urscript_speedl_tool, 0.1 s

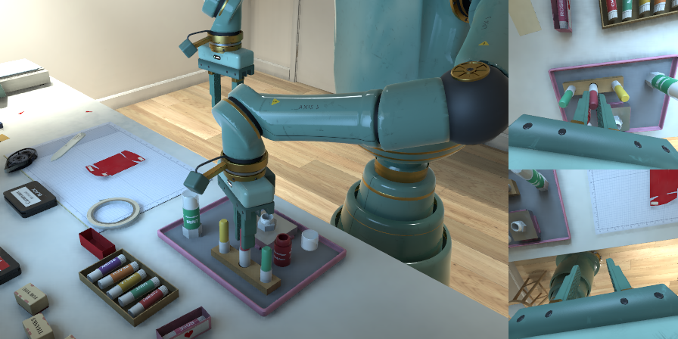R -54 386 944, 0 100 -1, -76 0 65, 48. L -11 482 627, 0 100 0, -42 0 91, 15. Camera 1297, 0 50 87, 100 -1 0

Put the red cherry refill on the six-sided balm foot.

speedl(in_tool([0.000, 0.000, 0.000, 0.00, 0.00, 0.00]), a=5) # right
rq_move(145) # right
speedl(in_tool([0.000, -0.001, -0.067, 0.00, 0.00, 0.00]), a=5) # left
rq_move(226) # left
